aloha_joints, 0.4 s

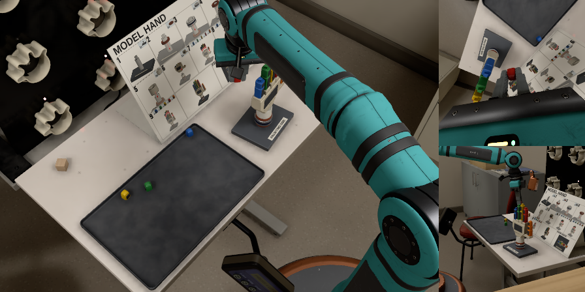R joints 38 -8 108 -3 70 19, 485 -346 240, 10 -14 -99, 83 55 1, 17. Camera 155 405 1089, 26 -52 -81, -90 -44 -1
[0.667, -0.141, 1.892, -0.048, 1.225, 0.333, 0.16]

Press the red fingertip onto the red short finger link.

[0.776, -0.113, 1.771, -0.098, 1.333, 0.570, 0.08]
